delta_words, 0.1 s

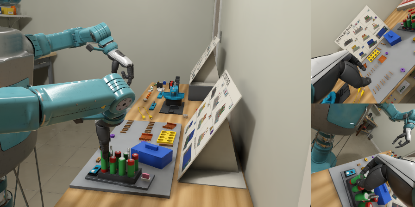R -133 347 696, -1 100 2, -30 -2 95, 5, tips 16 32 124, 16 60 125, 7 45 63. L -126 245 1099, -1 100 0, -96 -1 29, 14, tips 15 -26 124, 16 -67 126, 6 -44 74. Camera 442, 1 28 96, 100 -2 0

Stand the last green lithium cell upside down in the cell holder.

R down 6 close 5t501512496i502488496m500500500 L open 1t500500500i500500500m500500500
